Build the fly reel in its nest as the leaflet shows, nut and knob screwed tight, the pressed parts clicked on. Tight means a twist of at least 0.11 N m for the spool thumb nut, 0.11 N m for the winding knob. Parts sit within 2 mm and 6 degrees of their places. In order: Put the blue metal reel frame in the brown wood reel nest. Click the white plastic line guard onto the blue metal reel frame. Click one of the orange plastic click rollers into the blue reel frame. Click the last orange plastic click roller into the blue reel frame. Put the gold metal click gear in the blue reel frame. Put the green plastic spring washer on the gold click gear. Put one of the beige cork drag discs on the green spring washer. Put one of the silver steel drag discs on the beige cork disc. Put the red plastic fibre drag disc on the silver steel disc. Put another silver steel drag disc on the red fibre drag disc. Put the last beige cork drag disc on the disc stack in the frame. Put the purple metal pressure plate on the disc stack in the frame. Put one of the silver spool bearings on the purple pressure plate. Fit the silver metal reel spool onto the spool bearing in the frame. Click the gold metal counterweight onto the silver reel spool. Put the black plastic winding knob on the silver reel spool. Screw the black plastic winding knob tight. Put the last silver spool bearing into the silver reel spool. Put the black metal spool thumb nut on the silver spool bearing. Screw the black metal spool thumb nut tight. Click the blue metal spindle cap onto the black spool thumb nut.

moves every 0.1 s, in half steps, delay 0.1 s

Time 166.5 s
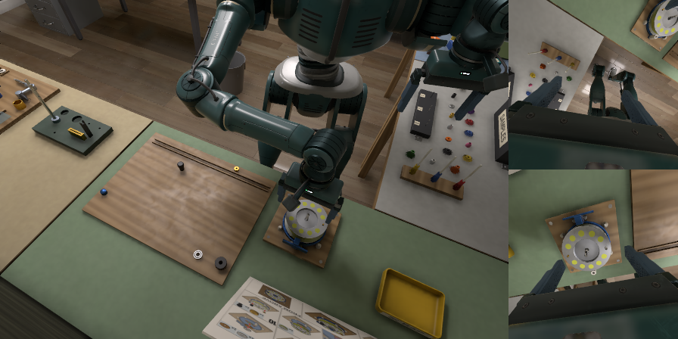C554 R532648332499600502413498549110e465601374 L598604360499600501402499520110e670568369

R414518585
R410526588503498500500
R410526586
R413528586501498502500
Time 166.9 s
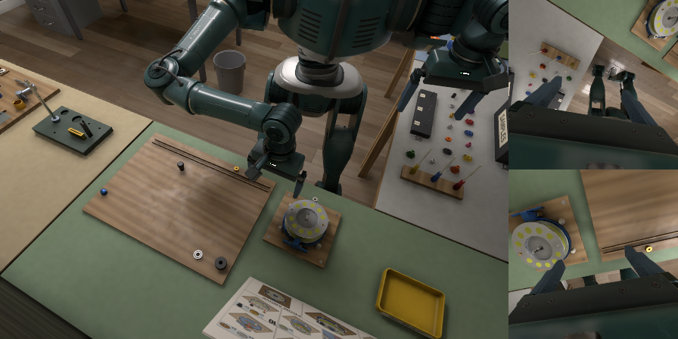C554 R513652350499600502412498548110e445603391 L598604360499600501402499520110e670568369

R419528581
R428528570
R443526557503498500500
R462526538
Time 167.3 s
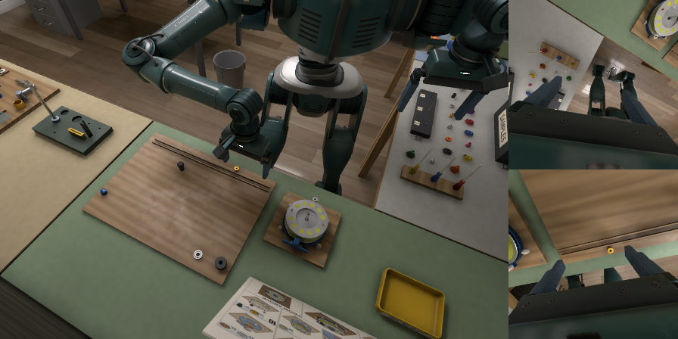C554 R496658367499600502412498547110e431602409 L598604360499600501402499520110e670568369

R479520521
R491510508
hold
R500500500
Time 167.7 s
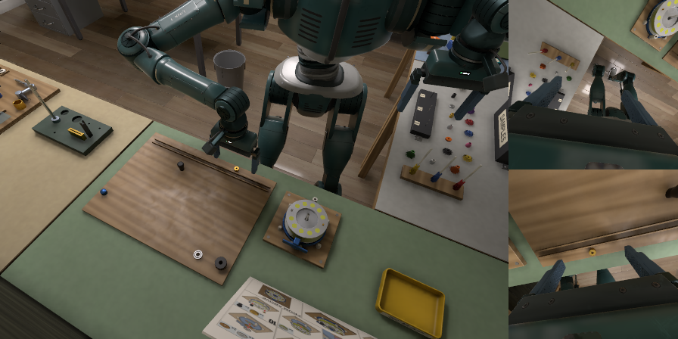C554 R492661371499600503412497547110e430601413 L598604360499600501402499520110e670568369

hold
R500500500500500500460
R500502500500500500460
R500502500500500500460
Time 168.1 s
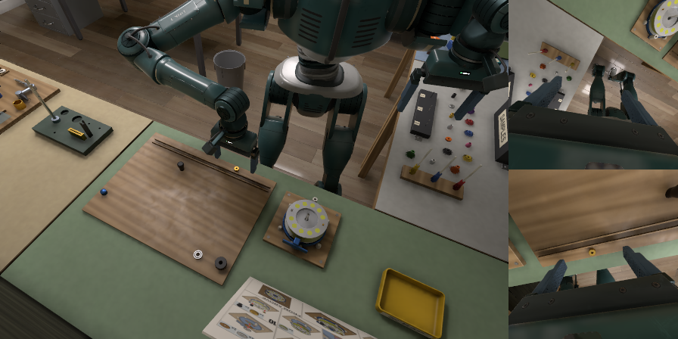C554 R492661371499600503412497547095e430601413 L598604360499600501402499520110e670568369

R500502500500500500460
R500502500500500500460
R500504500500500500460
R500504500500500500460
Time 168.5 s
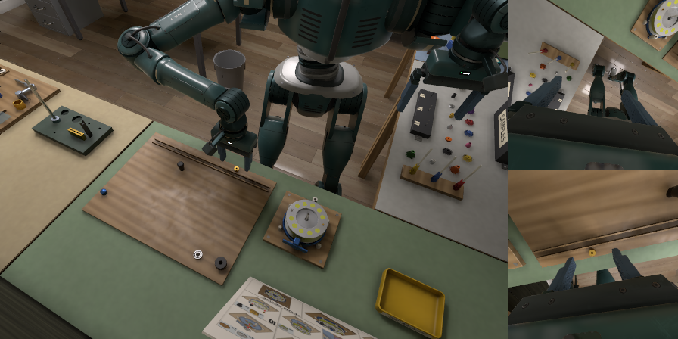C554 R492662371499600503412497547059e430601413 L598604360499600501402499520110e670568369

R500502500500500500466
R500502500
hold
R503506500
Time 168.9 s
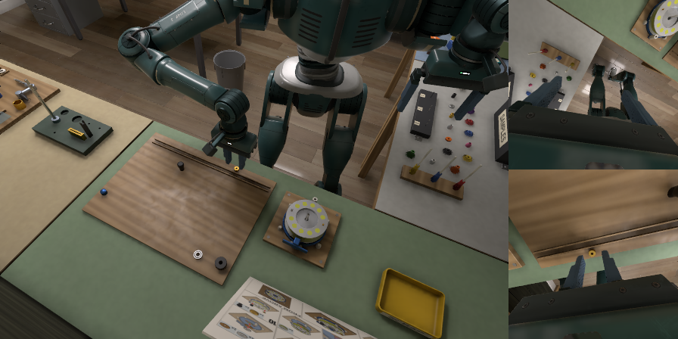C554 R492662371499600503412497547025e430602413 L598604360499600501402499520110e670568369

R504516499
R504524499
R501528502
R498524501
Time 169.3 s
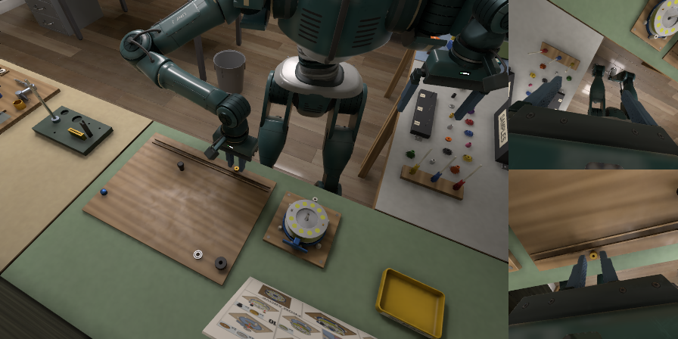C554 R493667371499600503412497547025e431604413 L598604360499600501402499520110e670568369

hold
R500502500
hold
hold
R500500500500500500475
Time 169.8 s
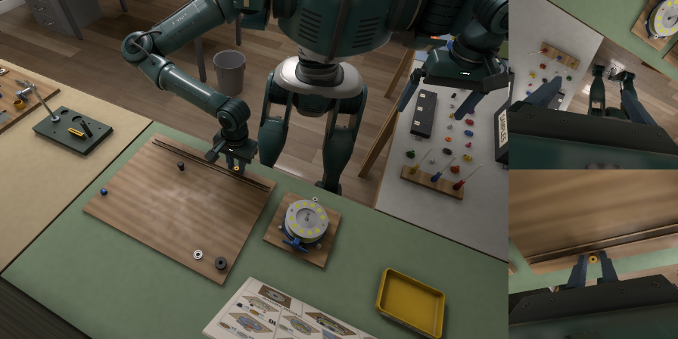C554 R493668371499600503412497547025e431604413 L598604360499600501402499520110e670568369

hold
hold
hold
hold
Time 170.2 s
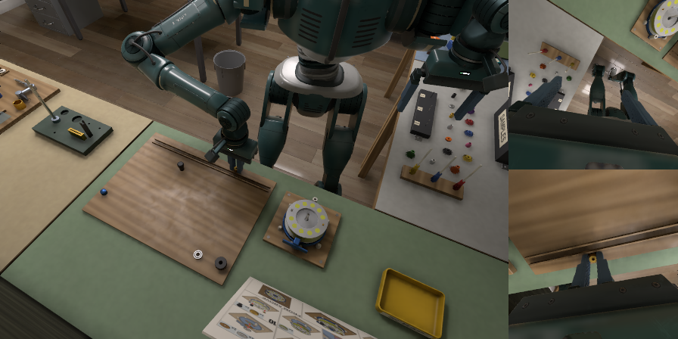C554 R493668371499600503412497547013e431604413 L598604360499600501402499520110e670568369

hold
R503492497
R512474490
R527458476
R548452458
R567456440
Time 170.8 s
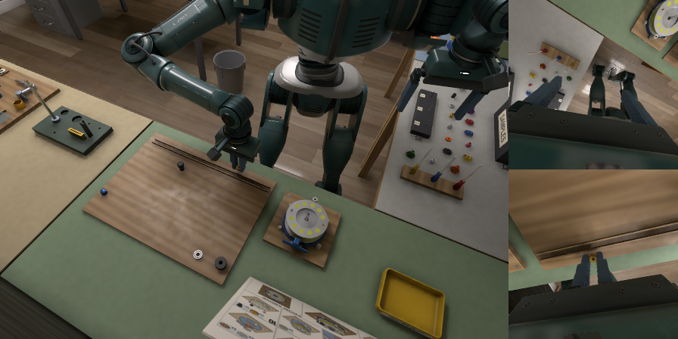C554 R497662367499600503412497547013e434604405 L598604360499600501402499520110e670568369

R579464426
R584472422
R587474420497500500500
R589472420
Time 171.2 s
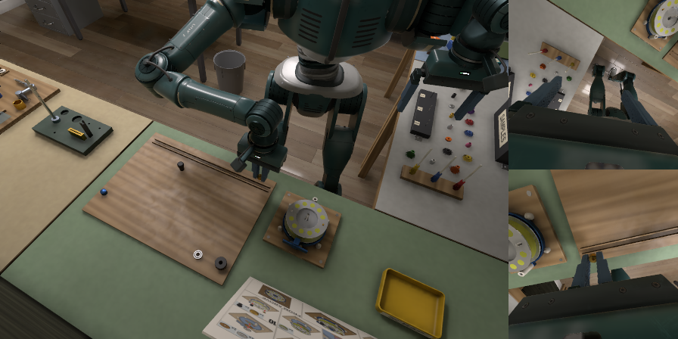C554 R514655351499600504412497547013e451606386 L598604360500600501402499520110e670568369

R589472420
R588474421
R585480424
R580490428
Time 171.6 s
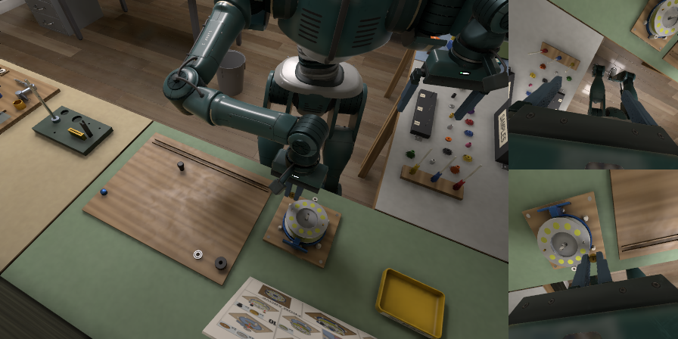C554 R534649334499600503412497547013e472602372 L598604360500600501402499520110e670568369

R568506438
R552520453
R526530475
R506528489
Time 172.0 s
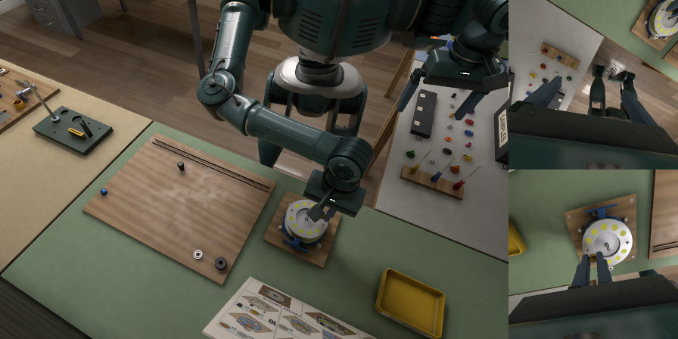C554 R547651322498600503412497547013e487600367 L598604360500600501402499520110e670568369

R500516497
R500506500
hold
hold
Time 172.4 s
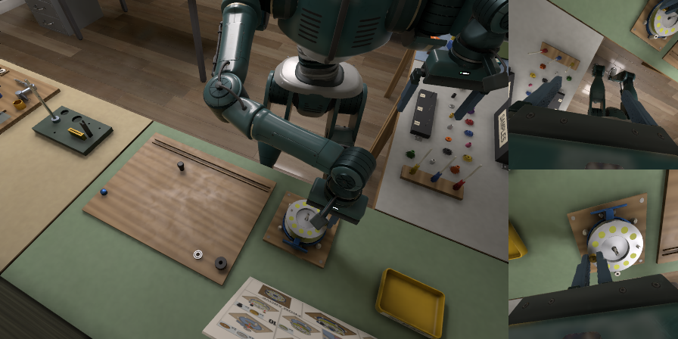C554 R548654322499600502412498547013e487601368 L598604360499600501402499520110e670568369

hold
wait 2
R500504500
R500506500
R500510500
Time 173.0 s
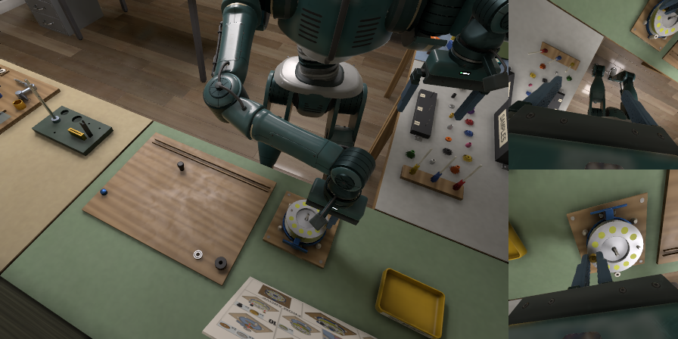C554 R548654322499600502412498547013e487601368 L598604360499600501402499520110e670568369

R500510500
R500510500
R500512500
R500512500
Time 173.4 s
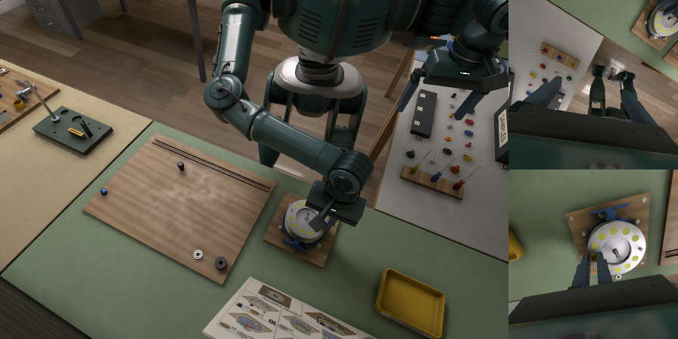C554 R548657322499600502412498547013e488602368 L598604360499600501402499520110e670568369

R500512500
R499514498
hold
R500500500
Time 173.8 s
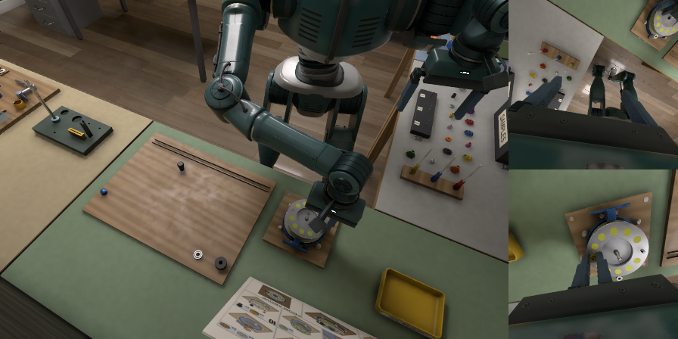C554 R548657322499600502412498547013e488602368 L598604361499600501402499520110e670568369

hold
hold
R500502500
hold
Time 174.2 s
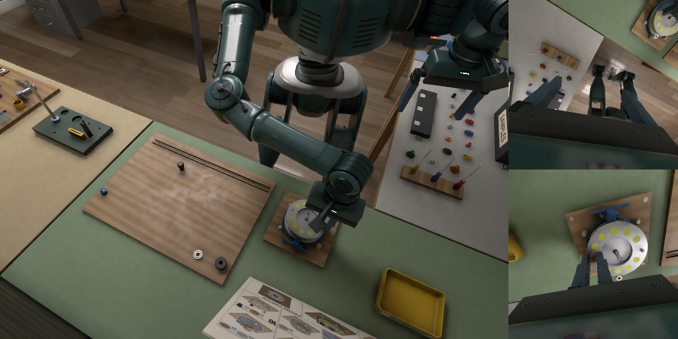C554 R548657322499600502412498547013e488602368 L598604360499600501402499520110e670568369

hold
R500502500500500500516
hold
hold
hold
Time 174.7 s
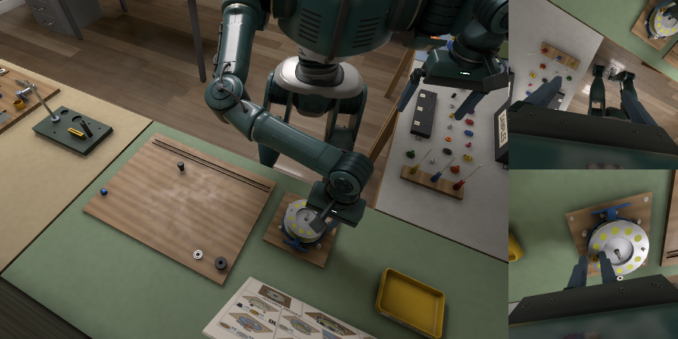C554 R548657322498600502412497547029e488602368 L598604360499600501402499520110e670568369

R497496500
R494474502
R485456507500498500500
R456458522500486500500
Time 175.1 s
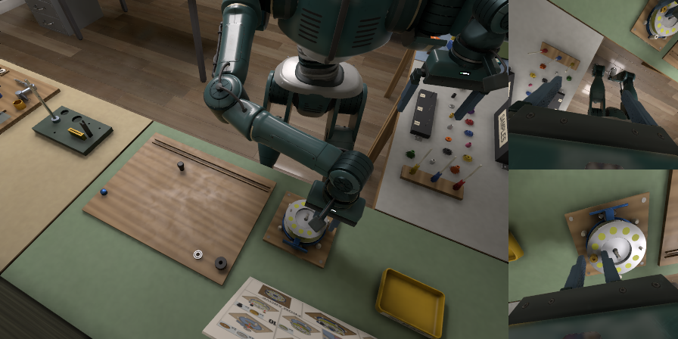C554 R547653322498600502412498547029e486600368 L598604360499600501402499520110e670568369

R424470537502474499500
R402488548502464499500
R393502553500454500500
R389510559501444502500
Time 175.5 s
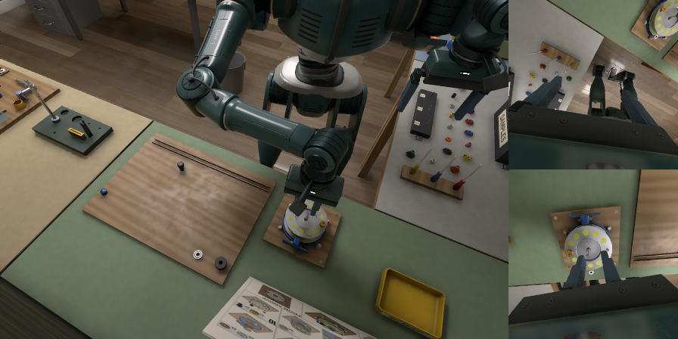C554 R529648331499600502404498527029e464600374 L598604360499600501402499520110e670568369

R386512561503434500500
R385514563503424500500
R385514563501418502500
R385514560500414500500
